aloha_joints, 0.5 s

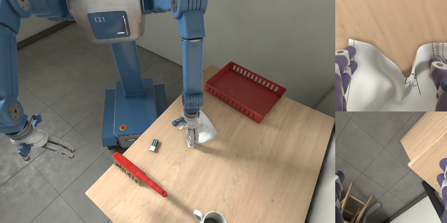R joints 123 0 64 0 -57 -90, 671 -225 198, 2 0 -100, 0 100 0, 126, tips 0 -75 146, 12 74 147, -12 74 147. L joints 117 12 91 -12 -24 16, 547 294 29, 0 0 -100, -96 -26 0, 103, tips 0 63 150, 12 -57 152, -12 -57 152. Torso joints 590. Camera 997 153 799, -60 6 -80, 13 99 -2
[2.041, 0.204, 1.595, -0.205, -0.422, 0.271, 0.82, 0.000, 0.063, 0.150, 0.012, -0.057, 0.152, -0.012, -0.057, 0.152, 2.148, 0.001, 1.116, 0.001, -0.989, -1.572, 1.00, 0.000, -0.075, 0.146, 0.012, 0.074, 0.147, -0.012, 0.074, 0.147, 0.590]

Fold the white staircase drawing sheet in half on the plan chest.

[2.070, 0.206, 1.610, -0.213, -0.436, 0.278, 1.00, 0.000, 0.075, 0.145, 0.012, -0.074, 0.147, -0.012, -0.074, 0.146, 2.148, 0.001, 1.116, 0.001, -0.989, -1.572, 1.00, 0.000, -0.075, 0.146, 0.012, 0.074, 0.147, -0.012, 0.074, 0.147, 0.590]
